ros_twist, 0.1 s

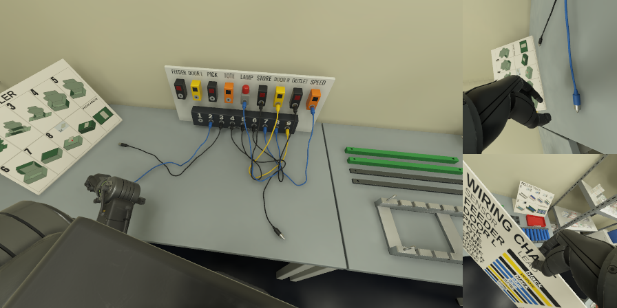R 287 -726 1403, -16 11 -98, 83 -52 -19, 0, tips 13 33 104, 18 44 105, 4 43 104, -11 40 102, -23 41 91. L 226 518 934, -48 57 -67, -76 -65 -2, 14, tips 12 -21 105, 12 -58 105, 5 -37 62, -8 -34 55, -18 -32 50. Base. Head 20 54. Camera 119 23 1534, 55 20 -81, 35 -94 0

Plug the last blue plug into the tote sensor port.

right_twist: {linear: {x: 0.007, y: -0.001, z: -0.001}, angular: {x: 0.00, y: 0.00, z: 0.00}}
right_gripper: {position: 0.000}
right_thumb: {thumb_x: 0.000, thumb_y: 0.000, thumb_z: 0.000}
right_index: {index_x: 0.000, index_y: 0.000, index_z: 0.000}
right_middle: {middle_x: 0.000, middle_y: 0.000, middle_z: 0.000}
right_ring: {ring_x: 0.000, ring_y: 0.000, ring_z: 0.000}
right_little: {little_x: 0.000, little_y: 0.000, little_z: 0.000}
left_twist: {linear: {x: 0.019, y: -0.022, z: -0.079}, angular: {x: 0.01, y: 0.03, z: 0.18}}
left_gripper: {position: 0.014}
left_thumb: {thumb_x: 0.000, thumb_y: 0.000, thumb_z: 0.000}
left_index: {index_x: 0.000, index_y: 0.000, index_z: 0.000}
left_middle: {middle_x: 0.000, middle_y: 0.000, middle_z: 0.000}
left_ring: {ring_x: 0.000, ring_y: 0.000, ring_z: 0.000}
left_little: {little_x: 0.000, little_y: 0.000, little_z: 0.000}
cmd_vel: {linear: {x: 0.000, y: 0.000}, angular: {z: 0.00}}
head: {pan: 0.00, tilt: 0.00}
